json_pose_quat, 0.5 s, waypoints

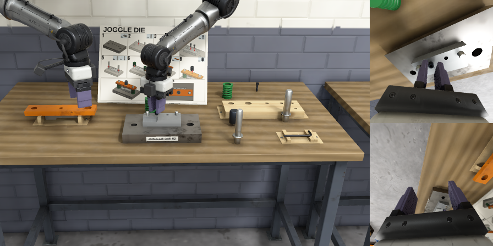R 55 -224 174, -1 0 -100, -98 -18 1, 70. L -16 22 82, 0 0 -100, 76 65 0, 18. Base. Camera 1181 -300 636, -85 30 -44, 32 95 2
{"right": {"position": [0.055, -0.224, 0.174], "rotation": [0.004, 0.767, -0.642, -0.001], "gripper": 0.070}, "left": {"position": [-0.016, 0.022, 0.082], "rotation": [0.002, 0.421, 0.907, -0.001], "gripper": 0.018}, "base": [0.000, 0.000, 0.000]}

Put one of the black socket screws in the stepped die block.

{"left": {"position": [-0.016, 0.021, 0.073], "rotation": [0.001, 0.030, 1.000, 0.000], "gripper": 0.000}}
